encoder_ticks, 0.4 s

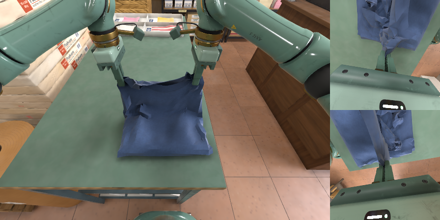R joints 95 23 -68 87 140 -137 25, 530 -101 989, -7 7 -100, 100 0 -7, 3. L joints 96 31 -70 91 142 -135 21, 525 142 989, -8 -6 -99, -100 1 8, 4. Torso joints 252. Base. Head 0 52. Camera 179 0 1279, 62 0 -79, 0 -100 0
3128,2315,1275,3040,3646,485,2337,3,3141,2397,1253,3086,3662,510,2287,4,252,0,0,2048,2048,2639

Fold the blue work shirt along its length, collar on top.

3081,2265,1284,2919,3608,468,2268,0,3096,2355,1248,2986,3627,506,2227,2,252,0,0,2048,2049,2639
